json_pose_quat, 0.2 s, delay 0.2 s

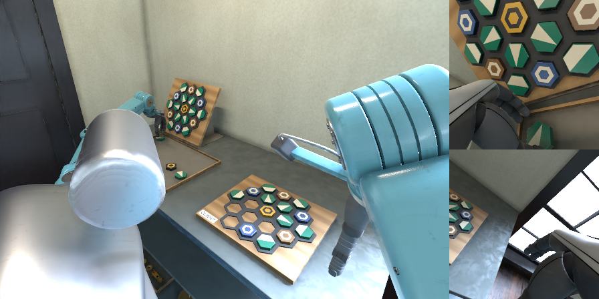R 483 -297 295, 0 0 -100, 100 0 0, 96, tips 15 -12 123, 21 106 124, 4 106 125. L 575 749 51, 0 0 -100, -69 -72 0, 49, tips 15 -15 125, 21 -79 125, 4 -78 125. Base. Camera 199 -374 550, 51 73 -46, 83 -56 3
{"right": {"position": [0.483, -0.297, 0.295], "rotation": [0.001, -0.707, -0.707, 0.001], "gripper": 0.096, "thumb": [0.015, -0.012, 0.123], "index": [0.021, 0.106, 0.124], "middle": [0.004, 0.106, 0.125]}, "left": {"position": [0.575, 0.749, 0.051], "rotation": [0.002, 0.928, -0.372, -0.001], "gripper": 0.049, "thumb": [0.015, -0.015, 0.125], "index": [0.021, -0.079, 0.125], "middle": [0.004, -0.078, 0.125]}, "base": [0.000, 0.000, 0.000]}

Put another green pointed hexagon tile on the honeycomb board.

{"right": {"position": [0.482, -0.297, 0.296], "rotation": [0.000, -0.707, -0.707, 0.000]}, "left": {"position": [0.574, 0.749, 0.039], "rotation": [0.000, 0.928, -0.371, 0.000], "index": [0.021, -0.078, 0.125]}}
